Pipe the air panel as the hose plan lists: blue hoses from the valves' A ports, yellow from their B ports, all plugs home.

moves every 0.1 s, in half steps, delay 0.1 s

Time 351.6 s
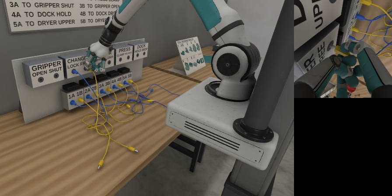C526 R436589502453588500520511403030t500529599i509493645m516522608r490507646l514505619e529474447

hold
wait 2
R493494509500502500500
R484494516500504500500
R485494514
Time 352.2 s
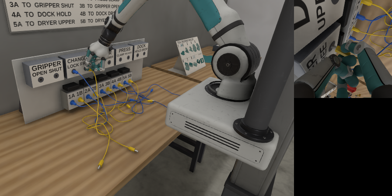C526 R435589503453588500519510402030t500529599i510495645m516522608r491510646l514505618e528475448

R490496511
Rl502500498
R498500504l503500497
R502500499l504500495
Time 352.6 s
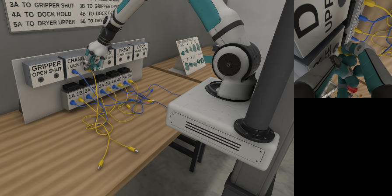C526 R434588504453588500519511402029t500529598i509496645m516522608r493508645l515505619e527476448

R507502496l505500493
Rl503501495
Rr514487488l501501498
R503500498
hold
Ri501501497r502500497l501500499
